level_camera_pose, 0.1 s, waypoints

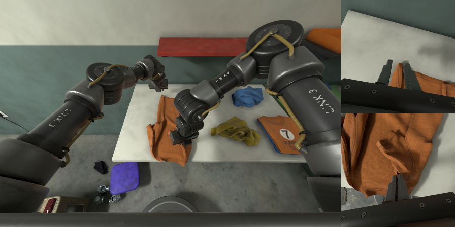R 50 534 284, -6 98 18, 95 0 32, 2. L -73 509 667, 0 82 57, 100 0 1, 28. Base. Head 0 49. Camera 1393, 0 75 66, 100 0 0
R512633321494598518595500532002 L482627417500582557600500501028 B500500500 E500500

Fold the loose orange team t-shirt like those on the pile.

R512630318491598517589500545001 L482627417501583556600500500028 E499500
